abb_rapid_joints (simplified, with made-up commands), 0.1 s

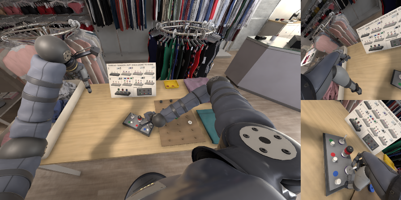R joints 71 50 -118 119 12 -65 105, 447 -195 42, 2 0 -100, 100 -5 2, 19, tips 17 23 106, 17 71 108, 6 43 74, -10 41 65, -22 40 59. L joints 67 7 -38 92 25 -111 41, 609 47 378, 0 0 -100, -100 0 0, 96, tips 15 12 123, 21 -106 124, 4 -106 125, -13 -107 122, -28 -104 102. Torso joints 796. Base. Camera 120 -37 686, 59 -32 -74, -47 -88 0
T_ROB_R: MoveAbsJ [71.2,49.7,-118.2,118.9,11.9,-64.6,105.0], v10, fine, tool0;
T_ROB_R: g_MoveTo 19.4;
T_ROB_R: Set_thumb [16.9,22.6,106.1];
T_ROB_R: Set_index [16.8,70.7,107.6];
T_ROB_R: Set_middle [6.2,43.4,73.9];
T_ROB_R: Set_ring [-9.7,40.6,65.1];
T_ROB_R: Set_little [-21.5,39.8,59.0];
T_ROB_L: MoveAbsJ [66.8,6.8,-38.3,92.0,24.6,-111.0,41.5], v10, fine, tool0;
T_ROB_L: g_MoveTo 96.0;
T_ROB_L: Set_thumb [15.0,12.0,123.1];
T_ROB_L: Set_index [21.1,-105.6,124.2];
T_ROB_L: Set_middle [4.0,-106.2,125.3];
T_ROB_L: Set_ring [-12.6,-106.9,121.5];
T_ROB_L: Set_little [-28.1,-104.4,102.2];
Set_torso [796.0];
Set_base [0.0,0.0,0.0];

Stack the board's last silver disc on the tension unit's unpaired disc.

T_ROB_R: MoveAbsJ [71.5,49.9,-118.1,119.3,12.3,-64.7,104.7], v20, fine, tool0;
T_ROB_R: g_MoveTo 19.6;
T_ROB_R: Set_thumb [16.2,22.8,106.8];
T_ROB_R: Set_index [16.6,70.7,107.6];
T_ROB_R: Set_middle [6.2,43.4,73.7];
T_ROB_R: Set_ring [-9.7,40.0,65.9];
T_ROB_R: Set_little [-20.8,39.1,59.2];
